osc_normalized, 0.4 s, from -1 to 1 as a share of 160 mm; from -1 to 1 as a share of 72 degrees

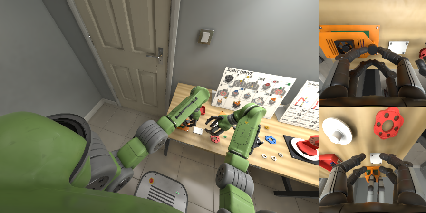R 517 -161 61, -1 46 -89, -100 -3 0, 31, tips 19 -24 147, 18 24 146, -18 23 146, -18 -23 147. L 501 -26 61, -8 0 -100, 0 -100 0, 20, tips 19 17 147, 18 -19 146, -18 -6 147, -18 5 147. Base. Camera 104 25 690, 58 22 -79, 35 -94 0

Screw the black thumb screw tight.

[0.000, 0.000, 0.000, 0.000, 0.000, 0.000, 0.50, 0.000, 0.000, 0.000, 0.000, 0.000, 0.000, 0.000, 0.000, 0.000, 0.000, 0.000, 0.000, 0.000, 0.000, 0.000, 0.000, 0.001, -0.017, 0.96, 0.000, -0.088, -0.064, 0.000, 0.118, -0.099, 0.000, 0.113, -0.114, 0.000, -0.110, -0.117, 0.000, 0.000, 0.000]
